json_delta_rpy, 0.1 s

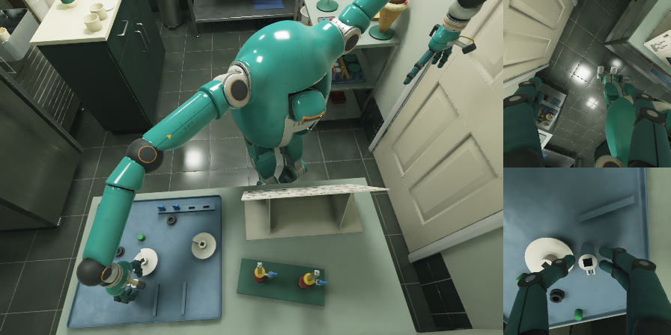R 275 -784 57, 0 0 -100, 69 -72 0, 35, tips 0 -26 146, 12 25 147, -12 26 146. L 300 321 360, 0 0 -100, 0 -100 0, 126, tips 0 75 145, 12 -74 147, -12 -74 147. Base. Camera 584 -516 939, -44 26 -86, 55 83 -3

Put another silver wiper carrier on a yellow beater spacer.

{"right": {"grip": 0.21, "thumb": {"thumb_x": 0.0, "thumb_y": 2.8, "thumb_z": 0.0}, "index": {"index_x": 0.0, "index_y": -2.6, "index_z": 0.0}, "middle": {"middle_x": 0.0, "middle_y": -2.6, "middle_z": 0.0}}}
